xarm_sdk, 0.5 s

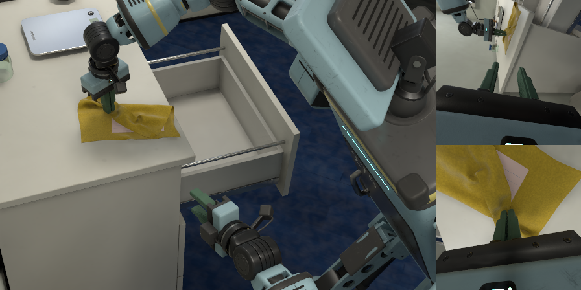R 496 -581 836, -5 -3 -100, 91 40 -6, 2. L 418 -172 898, 21 -95 -21, -4 20 -98, 36. Camera 813 730 2064, -30 -64 -71, -93 37 6
right.set_servo_cartesian([495.6, -581.4, 836.0, -176.8, 0.3, 113.8])
right.set_gripper_position(15)
left.set_servo_cartesian([417.6, -172.3, 898.4, -102.0, 0.2, -167.4])
left.set_gripper_position(277)

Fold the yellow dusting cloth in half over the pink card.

right.set_servo_cartesian([487.3, -598.2, 870.6, -180.1, 0.1, 122.8])
right.set_gripper_position(36)
left.set_servo_cartesian([417.8, -172.3, 898.4, -102.1, 0.2, -167.4])
